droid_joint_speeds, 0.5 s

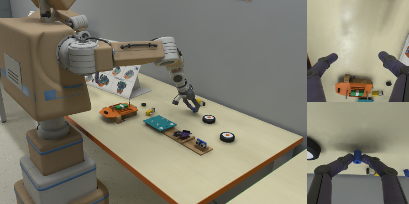R joints 94 15 -120 62 -43 -11 52, 625 -217 28, 53 -1 -85, 2 100 0, 12, tips 0 -15 147, 0 13 147. L joints 114 45 -111 135 -67 6 9, 302 233 107, 2 -14 -99, 99 17 0, 79, tips 0 48 146, 0 -47 146. Torso joints 420. Base. Camera -380 -1122 613, 59 71 -38, 77 -63 1

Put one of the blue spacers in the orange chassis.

[0.21, 0.02, 0.17, 0.93, -0.44, -0.41, 0.62, 1.00, 0.000, 0.005, -0.002, 0.000, -0.004, -0.001, -0.01, 0.00, -0.01, -0.01, 0.00, -0.01, -0.01, 0.37, 0.000, 0.000, 0.000, 0.000, 0.000, 0.000, 0.004, 0.000, 0.000, 0.000]
